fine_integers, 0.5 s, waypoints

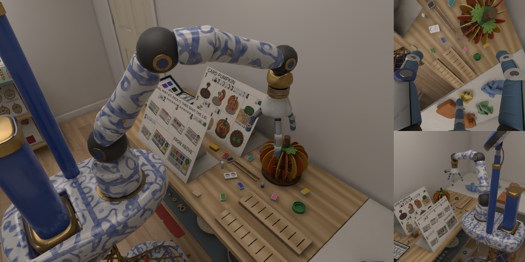R 499 -243 294, 1 0 -100, 33 -94 0, 142, tips 0 -82 147, 71 41 146, -71 41 146. Base. Camera -58 -645 821, 45 66 -60, 80 -60 -6
49913,-24329,29374,30925,5307,105,14210,0,-8199,14668,7150,4122,14602,-7076,4138,14626,0,0,0

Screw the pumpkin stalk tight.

49309,-24521,29651,30945,5302,23,14210,0,-8117,14674,7147,4111,14609,-7062,4142,14634,-3,9,0
